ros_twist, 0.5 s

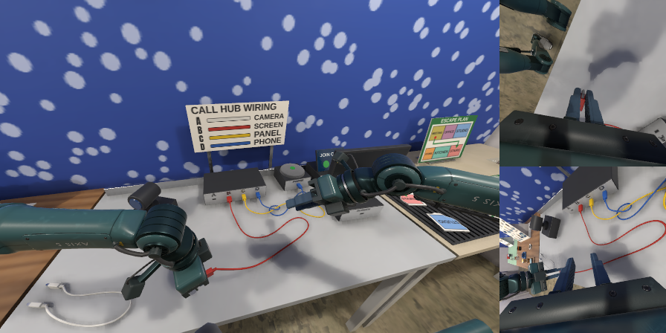R 395 -196 195, 44 60 -67, 20 -79 -57, 30. L 333 55 74, 9 -12 -99, 95 30 5, 10. Base. Camera 117 -18 503, 83 -17 -53, -20 -98 0

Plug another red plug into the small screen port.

right_twist: {linear: {x: 0.010, y: 0.015, z: -0.013}, angular: {x: 0.00, y: 0.00, z: 0.00}}
right_gripper: {position: 0.030}
left_twist: {linear: {x: 0.053, y: -0.072, z: 0.028}, angular: {x: -0.18, y: -0.35, z: -0.59}}
left_gripper: {position: 0.000}
cmd_vel: {linear: {x: 0.000, y: 0.000}, angular: {z: 0.000}}
